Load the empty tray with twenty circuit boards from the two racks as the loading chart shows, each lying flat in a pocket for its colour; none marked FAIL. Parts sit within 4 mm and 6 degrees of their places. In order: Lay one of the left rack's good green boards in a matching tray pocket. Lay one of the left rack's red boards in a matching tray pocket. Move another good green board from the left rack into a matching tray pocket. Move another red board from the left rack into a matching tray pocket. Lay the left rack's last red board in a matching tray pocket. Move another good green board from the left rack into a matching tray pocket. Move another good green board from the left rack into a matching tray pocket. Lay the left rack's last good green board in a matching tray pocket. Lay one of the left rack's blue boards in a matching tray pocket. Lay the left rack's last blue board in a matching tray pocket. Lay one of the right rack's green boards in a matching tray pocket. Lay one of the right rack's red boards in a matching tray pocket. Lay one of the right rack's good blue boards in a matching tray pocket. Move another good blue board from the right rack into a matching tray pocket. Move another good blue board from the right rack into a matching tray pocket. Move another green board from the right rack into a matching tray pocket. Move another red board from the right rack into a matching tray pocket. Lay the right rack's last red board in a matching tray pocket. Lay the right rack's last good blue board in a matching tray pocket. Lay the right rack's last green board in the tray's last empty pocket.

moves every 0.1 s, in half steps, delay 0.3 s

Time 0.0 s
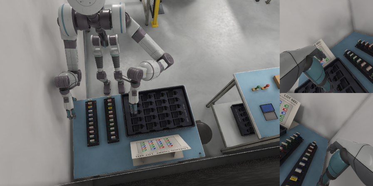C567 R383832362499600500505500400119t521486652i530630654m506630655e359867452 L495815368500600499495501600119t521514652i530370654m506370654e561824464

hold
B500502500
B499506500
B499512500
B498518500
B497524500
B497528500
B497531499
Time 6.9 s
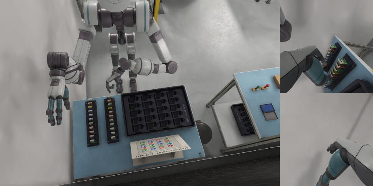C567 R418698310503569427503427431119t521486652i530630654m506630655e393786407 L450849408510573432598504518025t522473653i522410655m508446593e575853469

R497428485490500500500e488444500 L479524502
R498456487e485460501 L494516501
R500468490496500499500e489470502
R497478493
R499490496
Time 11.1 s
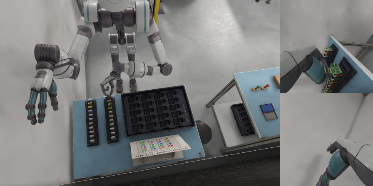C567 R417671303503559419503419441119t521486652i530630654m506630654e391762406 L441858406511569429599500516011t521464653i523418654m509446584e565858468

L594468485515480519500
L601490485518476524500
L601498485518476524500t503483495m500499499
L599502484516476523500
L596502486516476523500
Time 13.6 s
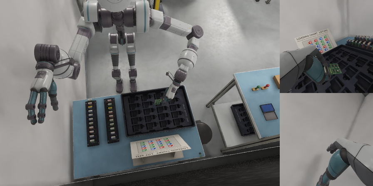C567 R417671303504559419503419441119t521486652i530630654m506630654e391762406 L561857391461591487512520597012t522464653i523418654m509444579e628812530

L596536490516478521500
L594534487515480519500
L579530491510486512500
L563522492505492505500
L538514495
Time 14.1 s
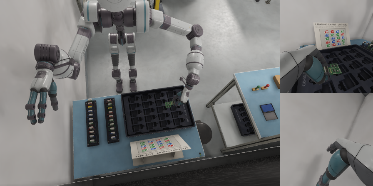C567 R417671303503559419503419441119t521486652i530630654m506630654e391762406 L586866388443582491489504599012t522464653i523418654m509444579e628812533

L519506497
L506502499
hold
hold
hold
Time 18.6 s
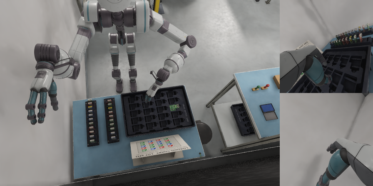C567 R417671303503559419503419441119t521486652i530630654m506630654e391762406 L524862394486595472551531580026t521473653i522410655m509445592e616833519

L398496513482526476500
L398498513482526476500
L398498513482524476500
L398498513482524476500
L398498513483526474500
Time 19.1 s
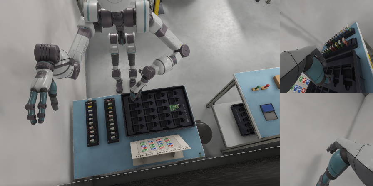C567 R417671303503559419503419441119t521486652i530630654m506630654e391762406 L498861397500591458575528561026t521473653i522410655m509445592e603846505

L400498513483526474500
L400498513482526476500
L400502513482524476500
L398506511484524477500
L400522503486522479500
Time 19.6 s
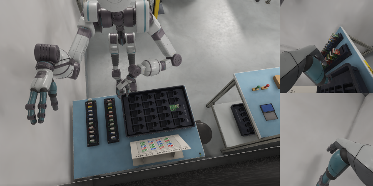C567 R417671303503559419503419441119t521486652i530630654m506630654e391762406 L471860400509581442591516538026t521473653i522410655m509445592e585856488

L410538493489516484500
L444550485
L479554480498504498500
L501542484
L506522491
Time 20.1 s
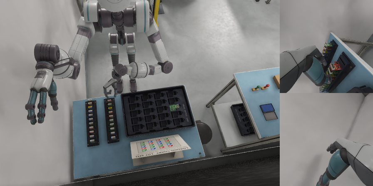C567 R417671303503559419503419441119t521486652i530630654m506630654e391762406 L445864400512570429598501518026t521473653i522410655m509445592e565862475

L503508496
hold
hold
hold
hold
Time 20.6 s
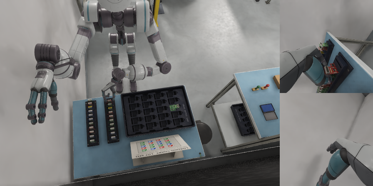C567 R417671303503559419503419441119t521486652i530630654m506630654e391762406 L442872397512569428599499516026t521473653i522410655m509445592e563863476

hold
Lt500496500i500504500
L500502498t500495500i501505500
Lt500495500i501505500
Lt500496500i501505500
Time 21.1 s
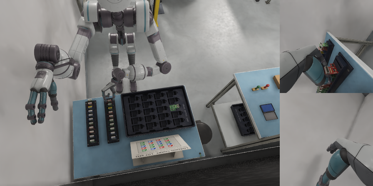C567 R417671303503559419503419441119t521486652i530630654m506630654e391762406 L442873397512569429599500516026t521473653i522410655m509445592e563863476

Lt500496500i500505500
Lt500496500i500505500
Lt500496500i499500500
Lt500495498i501506498m500500499
Lt501488496i502514496m500500496
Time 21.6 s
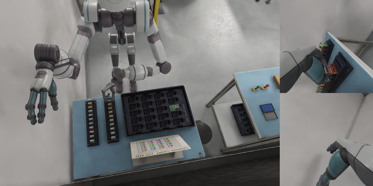C567 R417671303503559419503419441119t521486652i530630654m506630654e391762406 L442873397512569429599500516016t522467653i523417655m509445592e563863476

Lt501483495i503520494
L500492500i503518495m500500496
L500480500m500500496
L500462500m500500496
L500444502m500500496
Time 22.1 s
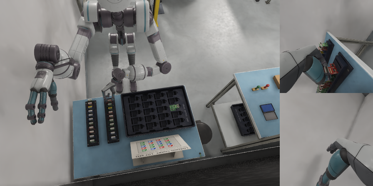C567 R417671303503559419503419441119t521486652i530630654m506630654e391762406 L442873397512569429599500516013t522465653i523419654m509445589e563863476

L500422500
L504408499m500500496
L523406494504496503500e505468454
L547412487505492507500t502483495m500500497
L576440478510486514500m500499498
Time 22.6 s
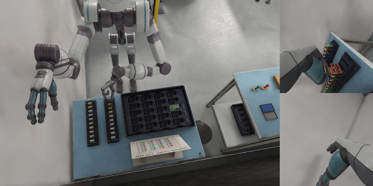C567 R417671303503559419503419441119t521486652i530630654m506630654e391762406 L442861397512569428599500516012t521465653i524419654m509445583e562861470

L595470473515482519500
L603490471516478521500
L604498469518476524500
L601502471518474524500
L601502471516474523500
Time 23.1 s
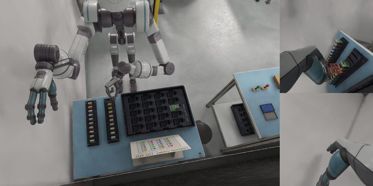C567 R417671303504559419503419441119t521486652i530630654m506630654e391762406 L457843393511575434597508525013t521465653i524419654m509444579e571854467

L601502471516474523500
L603502471516476525500
L603504471516476525500
L603508471518476524500t503483496
L601510472518476524500
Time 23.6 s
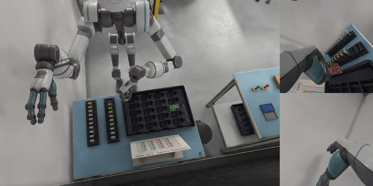C567 R417671303504559419503419441119t521486652i530630654m506630654e391762406 L484843386506586450585522548013t521465652i524419654m509444579e588850481

L601512471516474523500
L601514471516474523500
L601514472516476523500
L603516473518476524500
L603520473518476524500e516492532
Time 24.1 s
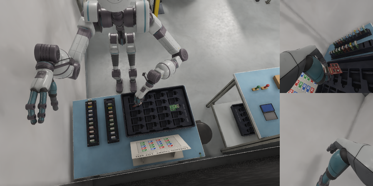C567 R417671303504559419503419441119t521486652i530630654m506630654e391762406 L511845379494593464565531569013t522465653i524419654m509444579e601845495

L601522472516474523500
L599524472516474523500
L601524472516476523500
L601524474516476523500
L601528474518476524500
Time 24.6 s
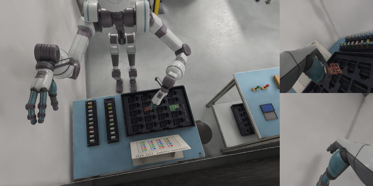C567 R417671303503559419503419441119t521486652i530630654m506630654e391762406 L538850372479595476540531586013t522465653i524419654m509444579e607842504

L601528474518476522500
L601528474516474521500
L599530474516474523500
L599532474518476524500
L599532474516476521500
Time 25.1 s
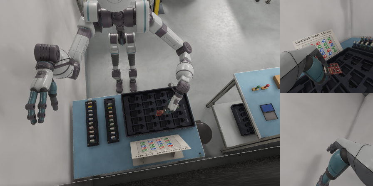C567 R417671303503559419503419441119t521486652i530630654m506630654e391762406 L564856365461591485514522597013t522465653i524419654m509444579e609840507

L599534474515478519500
L596534476513480517500
L581528481510486512500
L560522485505492505500
L536514491
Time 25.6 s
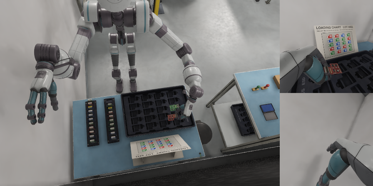C567 R417671303503559419503419441119t521486652i530630654m506630654e391762406 L590864359445583489490507599013t522465653i524419654m509444579e608840503

L517508495
L507502497
hold
hold
hold
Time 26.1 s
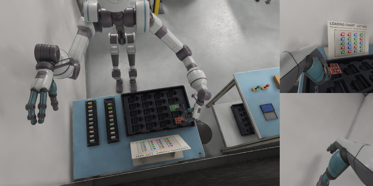C567 R417671303503559419503419441119t521486652i530630654m506630654e391762406 L604870355440580489483501599013t522465653i524419654m509444579e607839497

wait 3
L498506502502500500500
L498516502
L494528501504500501500
L490538498506500499500
L490534498
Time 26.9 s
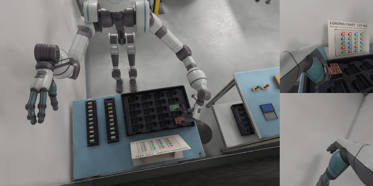C567 R417671303503559419503419441119t521486652i530630654m506630654e391762406 L604871355441580489483501598013t522465653i524419654m509444579e607838497

L492526498t504483495
L494518501
L496510499
hold
hold
